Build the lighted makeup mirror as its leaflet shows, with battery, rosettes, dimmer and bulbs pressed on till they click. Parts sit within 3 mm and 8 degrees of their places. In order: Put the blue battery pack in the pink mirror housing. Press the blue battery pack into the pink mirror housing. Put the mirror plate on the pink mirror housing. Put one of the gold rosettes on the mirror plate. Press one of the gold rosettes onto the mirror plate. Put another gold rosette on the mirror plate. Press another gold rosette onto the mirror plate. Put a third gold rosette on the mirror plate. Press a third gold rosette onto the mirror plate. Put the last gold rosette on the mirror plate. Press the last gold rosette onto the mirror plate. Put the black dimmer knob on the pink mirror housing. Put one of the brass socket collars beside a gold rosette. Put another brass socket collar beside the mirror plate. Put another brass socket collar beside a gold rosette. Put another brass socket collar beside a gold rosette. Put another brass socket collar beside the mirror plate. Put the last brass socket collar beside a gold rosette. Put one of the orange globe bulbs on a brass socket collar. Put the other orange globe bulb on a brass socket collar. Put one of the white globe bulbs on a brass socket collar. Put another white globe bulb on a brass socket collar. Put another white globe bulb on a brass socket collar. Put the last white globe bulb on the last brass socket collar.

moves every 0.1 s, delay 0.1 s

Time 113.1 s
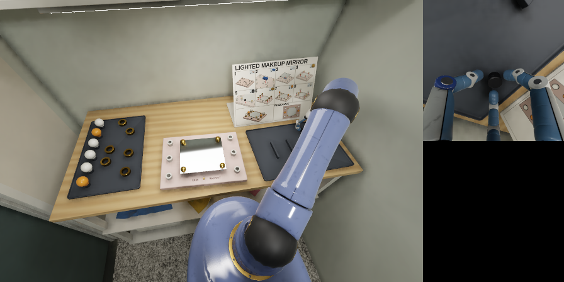C554 R617674390496600509468490594039t500472646i524514647m476514646e573578326

hold
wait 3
Rt500505500i496498500m504498500
hold
Rt500505500i496498500m503498500
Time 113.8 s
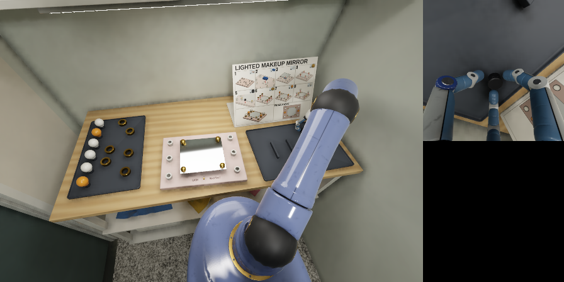C554 R617674390496599509468490594035t500475646i522513647m478513646e573578326

Rt500505500i496497500m504497500
Rt500505500i496497500
Rt500505500i496497500m504498500
Rt500505500i499500500m502499500
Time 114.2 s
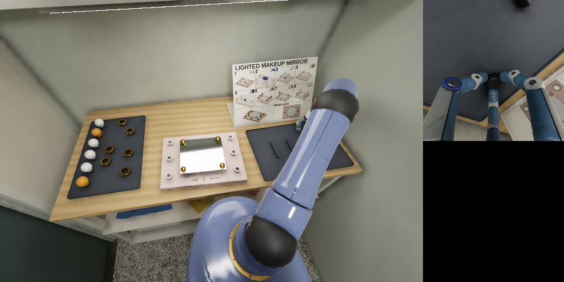C554 R617674390496599509468490594025t500481646i518510647m481510647e573578326

Rt500505500m500501500
Rt500503498i494497497m505497497
Rt500507496i486492493m513492494
Rt500512493i480488488m519488489
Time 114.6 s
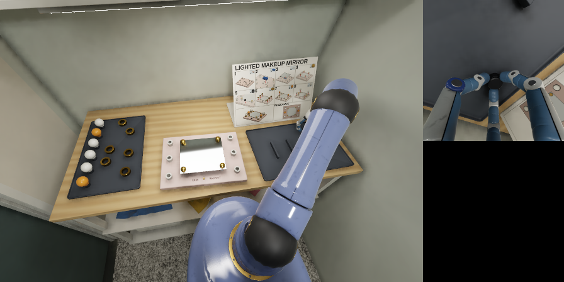C554 R617674390496599509468490594022t500484646i517510647m482510646e573578326

Rt500514493i480489489m520489489
R500497500m519491490
R500492500i481490490
R500487500
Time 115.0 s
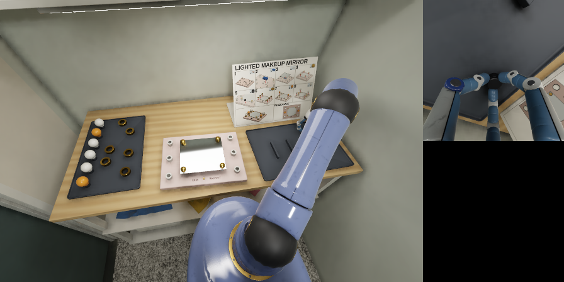C554 R617673390496599509468490594020t500484646i516509646m483509646e573578326

R500484500
R500486500
R500493500
hold
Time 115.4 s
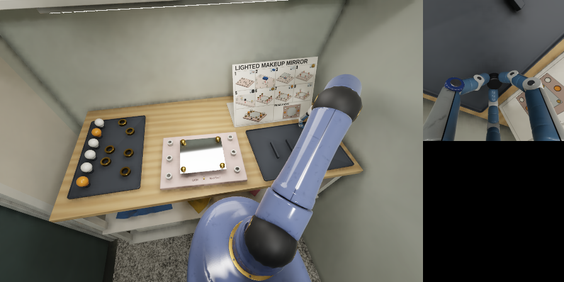C554 R617668390497599510468490594020t500484646i516509646m483509646e573575325

hold
R497497492500502500500
R494493484500503500500
R490487473500504500500
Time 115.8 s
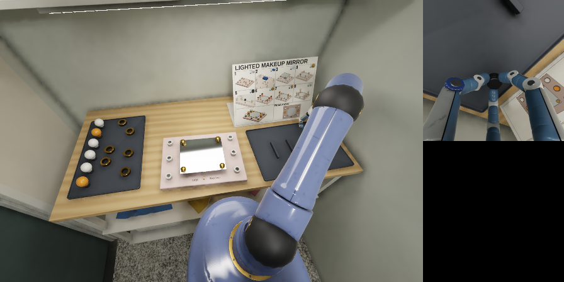C554 R617667388497599510469490595020t500484646i516509646m483509646e572574324

R487484464500505500500
R484481458500505500500
R483480455499505500500
R484481456499505500500
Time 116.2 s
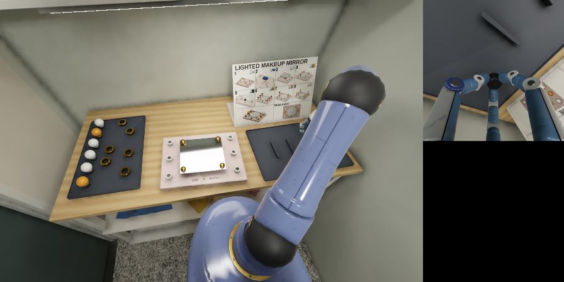C554 R611660373498599511476489596020t500484646i516509646m483509646e566559315

R486483460499505501500
R489486468499504501500
R493490479499503500500
R496495489
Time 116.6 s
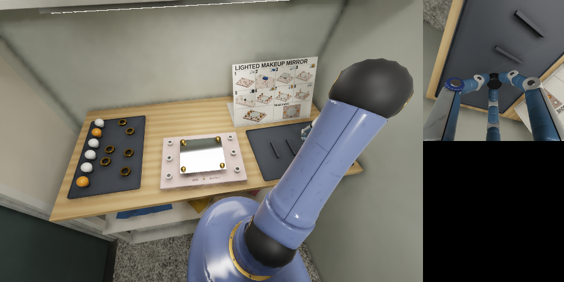C554 R605653358499599511482489598020t500484646i516509646m483509646e559547302

R499499496499501501500
hold
R500500500
hold
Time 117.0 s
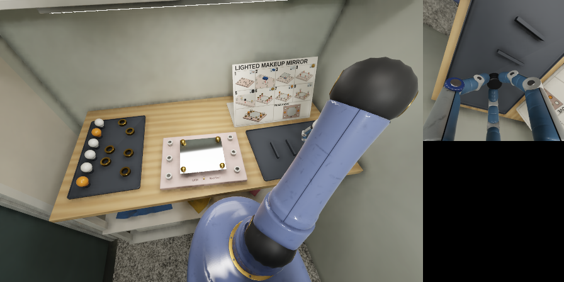C554 R604653356498599510483490598020t500484646i516509646m483509646e558546300

B500503500
B501510500
B501518500
B501525500
B501531500
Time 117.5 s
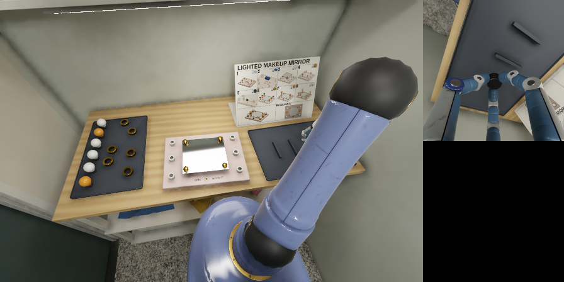C554 R604653356498599510483490598020t500484646i516509646m483509646e558546300

B502538500
Ri481491490m520492490 B503544501
B503548501
B503552500
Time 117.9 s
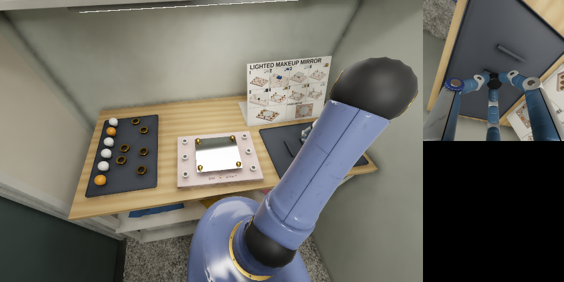C554 R604653356498599510483490598020t500484646i516509646m483510646e558546300

B503555500
B503559501
B503560501
B503561500
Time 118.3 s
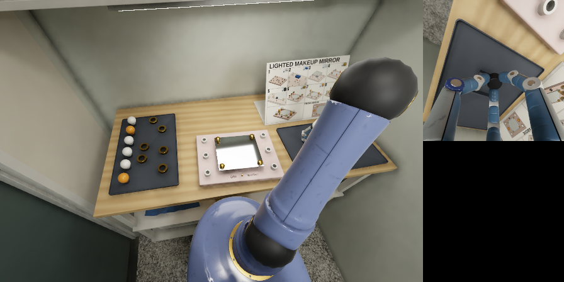C554 R604653356498599510483490598020t500484646i517509646m484510646e558546300

B503560500
B503559500
B503557501
B503553501
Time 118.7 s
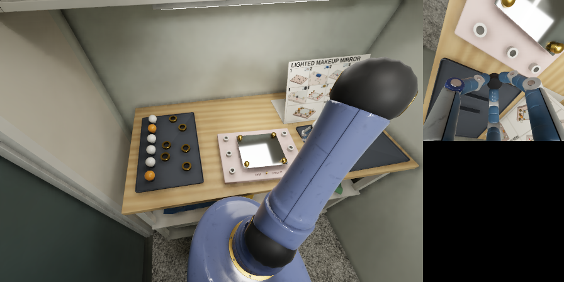C554 R604653356498599510483490598020t500484646i517509646m484510646e558546300

B502549500
B502544500
Ri480491490m519490490 B502539500
B502532500
